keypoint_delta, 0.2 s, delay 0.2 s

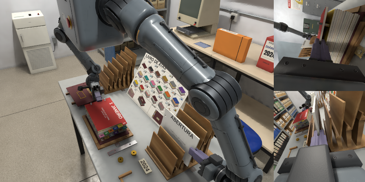R 220 635 510, -50 14 85, 86 21 47, 4. L -210 683 898, 35 5 -93, -3 100 4, 4. Base. Camera 773, 0 57 82, 100 0 0

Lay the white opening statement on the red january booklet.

R503481501504501502496499498 L500499500500515501501485500 B500500500
